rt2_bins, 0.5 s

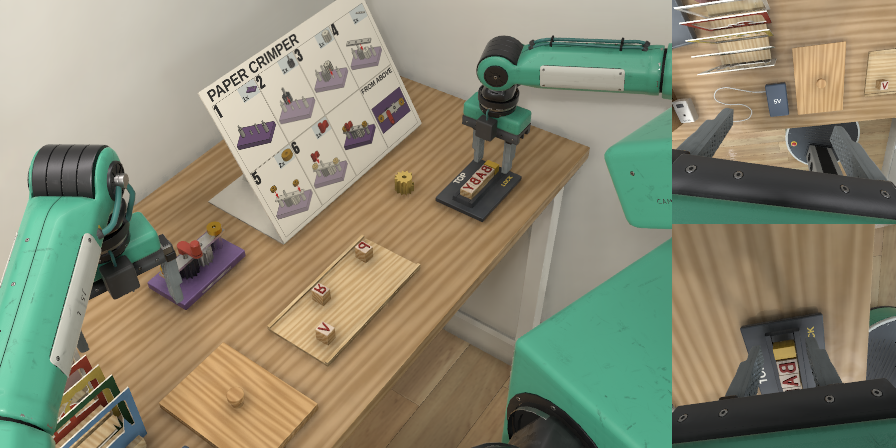R 676 -335 45, 0 0 -100, -96 -29 0, 48. L 519 398 296, 0 0 -100, 0 -100 0, 110. Camera -141 503 1013, 62 -37 -70, -57 -82 -6

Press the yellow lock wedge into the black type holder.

0 129 131 171 128 128 128 65 128 128 128 128 128 128 0
